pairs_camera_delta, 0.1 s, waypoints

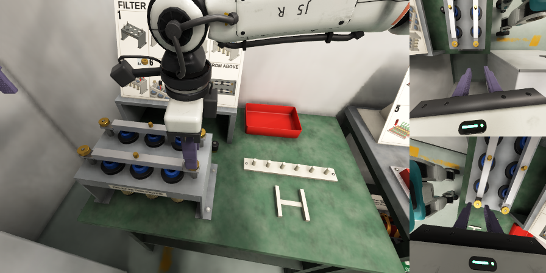R -26 38 399, 0 65 76, 6 -75 65, 38. L -374 -75 333, 0 65 76, 0 76 -65, 38. Base. Head 3 49. Camera 592, 0 -65 -76

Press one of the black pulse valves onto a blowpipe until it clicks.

R: rotation rx=+0.0 ry=-0.1 rz=-0.2 grip=-1 | L: position x=+0 y=+0 z=+0 rotation rx=+0.0 ry=-0.4 rz=-0.4 | base forward=+0 left=+0 turn_left=+4.0 | head pan=+0.2 tilt=+0.1
